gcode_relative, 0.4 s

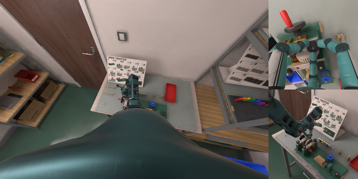R 471 96 123, 0 0 -100, 57 -82 0, 21, tips 0 -19 152, 16 9 152, -17 10 152. Base. Camera 99 4 912, 50 3 -87, 7 -100 0

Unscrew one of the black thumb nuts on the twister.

G91 G1 X0.0 Y0.0 Z0.0 A0.0 B0.0 C0.0 S25.5
M100 (thumb) 0.0 -23.7 10.5
M100 (index) 27.7 17.0 16.9
M100 (middle) -26.7 16.0 15.9
